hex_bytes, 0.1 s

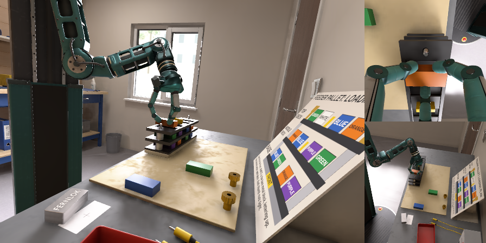R -45 110 631, 0 100 0, -63 0 78, 36, tips 0 -22 151, 19 11 150, -30 17 153. Base. Camera 235, 2 17 98, 99 -10 0

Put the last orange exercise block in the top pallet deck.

7FD803827800800800DB6800800800800800800800800800800800800
